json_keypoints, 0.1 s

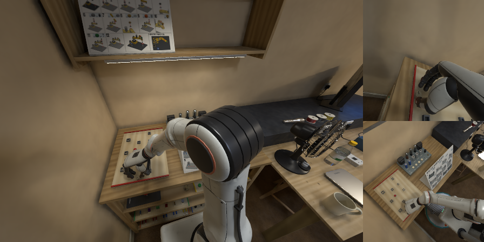R 453 285 863, -1 6 -100, 39 92 5, 28, tips 22 42 177, 34 91 178, 9 91 178, -14 57 94, -30 55 85. Base. Camera 25 134 1545, 77 -21 -61, -27 -96 0
{"arm": {"points": [454.9, 277.4, 983.1, 444.0, 262.4, 862.1, 462.8, 306.8, 864.6], "thumb": [21.8, 41.6, 176.8], "index": [33.9, 91.1, 177.8], "middle": [8.8, 91.3, 177.8], "ring": [-13.9, 57.0, 93.7], "little": [-29.8, 55.2, 84.6]}, "base": [0.0, 0.0, 0.000]}

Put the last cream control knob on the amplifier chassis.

{"arm": {"points": [454.9, 276.0, 980.8, 443.3, 259.8, 860.0, 463.0, 304.5, 861.9], "thumb": [21.7, 40.8, 176.8], "index": [33.9, 90.5, 177.8], "middle": [8.8, 91.0, 177.8], "ring": [-13.9, 57.1, 93.0], "little": [-29.6, 55.1, 84.7]}, "base": [-0.1, 0.0, 0.000]}
